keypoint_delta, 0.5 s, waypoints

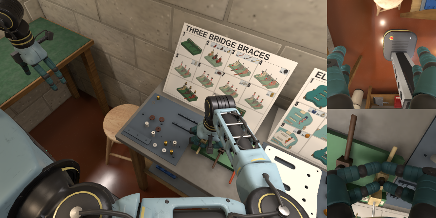R 164 664 332, 0 100 0, -98 0 18, 0, tips 19 -7 108, 19 6 108, -19 10 109, -19 -10 109. L -392 506 500, 0 100 0, 86 0 -52, 112, tips 19 66 131, 19 -66 131, -19 -66 131, -19 66 131. Base. Camera 1553, 2 81 59, 100 -2 0

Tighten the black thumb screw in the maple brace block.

R485501514485499483514499514t500502498i500496497m500493495r500507496 L500500500 B500500500
